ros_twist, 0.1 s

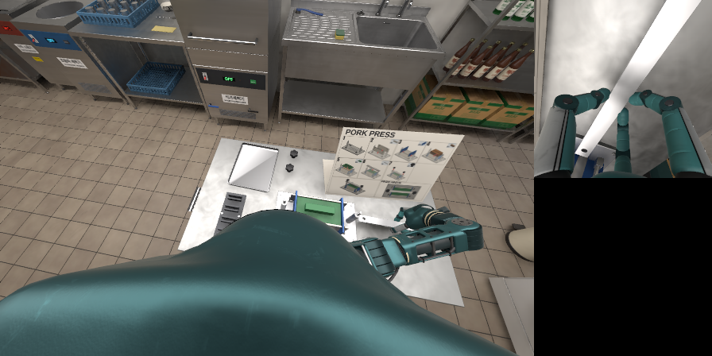R 345 -470 37, 0 1 -100, -100 0 0, 27, tips 0 -30 153, 16 9 149, -15 9 151. Base. Camera 95 10 741, 47 8 -88, 17 -99 0

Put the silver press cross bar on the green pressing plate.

twist: {linear: {x: 0.000, y: 0.000, z: 0.000}, angular: {x: 0.00, y: 0.00, z: 0.00}}
gripper: {position: 0.012}
thumb: {thumb_x: 0.000, thumb_y: 0.000, thumb_z: 0.000}
index: {index_x: 0.000, index_y: 0.000, index_z: 0.000}
middle: {middle_x: 0.000, middle_y: 0.000, middle_z: 0.000}
cmd_vel: {linear: {x: 0.000, y: 0.000}, angular: {z: 0.00}}
